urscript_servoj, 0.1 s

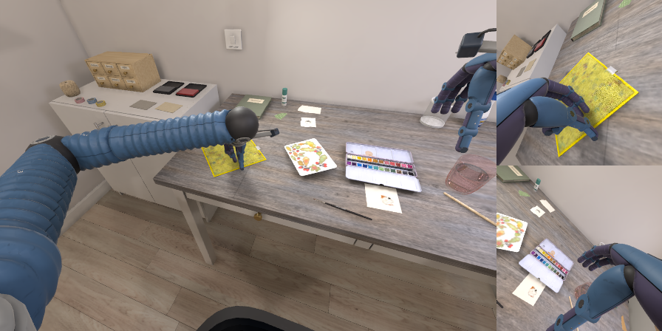R joints 101 54 -66 130 71 -98 70, 602 -196 279, 0 0 -100, 100 0 0, 116, tips 15 -27 139, 23 111 142, 6 111 142, -11 111 137. L joints 77 55 -73 126 43 -108 104, 646 279 21, -1 0 -100, -73 -69 0, 30, tips 15 -19 144, 24 -64 142, 6 -64 142, -9 -31 71. Torso joints 227. Camera 147 31 521, 67 29 -68, 35 -94 -6
servoj([1.7559, 0.9364, -1.1512, 2.2617, 1.2334, -1.7174, 1.2237]) # right
rq_move(0) # right
set_thumb([0.015, -0.027, 0.139]) # right
set_index([0.023, 0.111, 0.142]) # right
set_middle([0.006, 0.111, 0.142]) # right
set_ring([-0.011, 0.111, 0.137]) # right
servoj([1.3402, 0.9555, -1.2746, 2.1940, 0.7465, -1.8887, 1.8154]) # left
rq_move(190) # left
set_thumb([0.015, -0.019, 0.144]) # left
set_index([0.024, -0.064, 0.142]) # left
set_middle([0.006, -0.064, 0.142]) # left
set_ring([-0.009, -0.031, 0.071]) # left
set_torso([0.227])

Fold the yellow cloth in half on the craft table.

servoj([1.3303, 0.9548, -1.2789, 2.1907, 0.7343, -1.8800, 1.8184]) # left
rq_move(189) # left
set_thumb([0.014, -0.019, 0.144]) # left
set_index([0.024, -0.064, 0.143]) # left
